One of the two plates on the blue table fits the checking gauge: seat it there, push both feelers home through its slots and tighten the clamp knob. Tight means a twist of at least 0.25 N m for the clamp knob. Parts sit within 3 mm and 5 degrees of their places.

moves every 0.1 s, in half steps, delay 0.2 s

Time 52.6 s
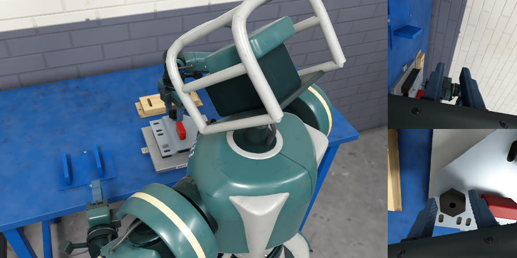C544 R489707482501600500580499439048e562659489 L442687393474498597501400498024e425652282

R500500500500386500500
R500500500500384500500
R500500500500382500500
R500500500500384500500
R500500500500398500500
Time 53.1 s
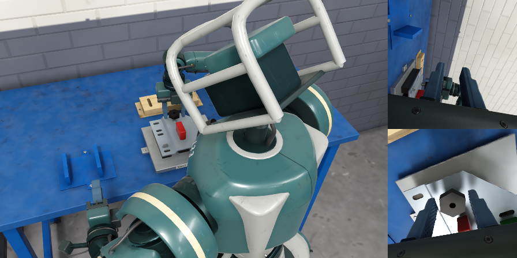C544 R489707482500600500596500528048e563658490 L442687393474498597501400498024e425652282

R500500500500424498500
R500500500500450498500
R500500500500472500500
R500500500500486500500
hold
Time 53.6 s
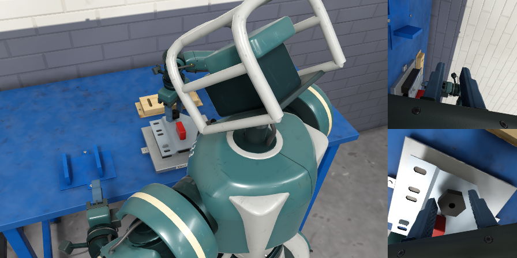C544 R489707482501600500553500585048e562657490 L442687393474498597501400498024e425652282

hold
hold
R500500500500500500460
R500500500500500500460
R500500500500500500460
R500500502500500500461
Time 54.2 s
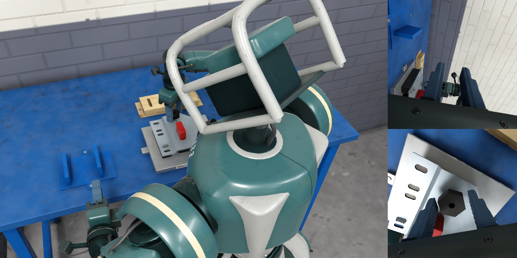C544 R489707481501600500551500586039e562657490 L442687393474498597501400498024e425652282

hold
hold
R500500502500520500500
R500500502500554500500
R500500502500586500500
R500500502500606502500
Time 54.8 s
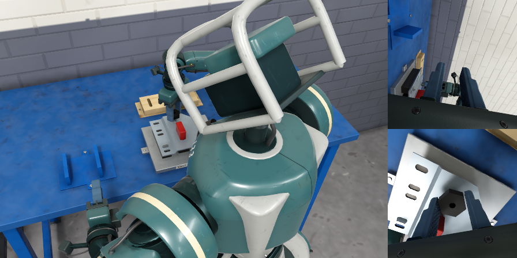C544 R489707481501600499559500581038e562657490 L442687393474498597501400498024e425652282

R500500502502614501500e500500500
R500500502502616500500
R500500502500616500500
R500500500500618500500
R500500500502614500500
